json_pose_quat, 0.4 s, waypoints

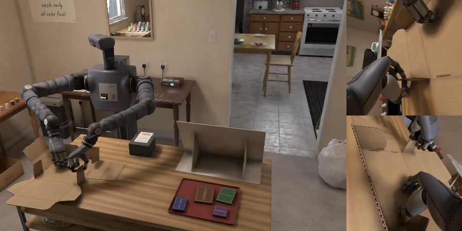R 600 -78 17, 0 0 -100, 80 61 0, 47, tips 11 11 124, 21 71 124, 4 74 124, -12 78 122, -28 80 109. L 741 86 60, 45 20 -87, -41 91 0, 0, tips 17 -36 106, 19 -52 107, 7 -44 63, -10 -42 57, -22 -42 51. Base. Camera 1845 807 945, -88 -20 -43, -21 98 -3
{"right": {"position": [0.600, -0.078, 0.017], "rotation": [0.001, -0.444, -0.896, 0.000], "gripper": 0.047, "thumb": [0.011, 0.011, 0.124], "index": [0.021, 0.071, 0.124], "middle": [0.004, 0.074, 0.124], "ring": [-0.012, 0.078, 0.122], "little": [-0.028, 0.080, 0.109]}, "left": {"position": [0.741, 0.086, 0.060], "rotation": [0.252, -0.205, 0.944, 0.053], "gripper": 0.000, "thumb": [0.017, -0.036, 0.106], "index": [0.019, -0.052, 0.107], "middle": [0.007, -0.044, 0.063], "ring": [-0.010, -0.042, 0.057], "little": [-0.022, -0.042, 0.051]}, "base": [0.000, 0.000, 0.000]}

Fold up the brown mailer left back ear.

{"right": {"position": [0.602, -0.083, -0.010], "rotation": [0.000, -0.445, -0.895, 0.000], "gripper": 0.032, "thumb": [0.016, 0.023, 0.124], "index": [0.021, 0.074, 0.125], "middle": [0.004, 0.075, 0.125]}, "left": {"position": [0.707, 0.085, 0.063], "rotation": [0.220, -0.113, 0.969, 0.024], "thumb": [0.021, -0.056, 0.094], "index": [0.023, -0.034, 0.096], "middle": [0.007, -0.045, 0.063], "ring": [-0.010, -0.042, 0.056], "little": [-0.022, -0.041, 0.052]}}
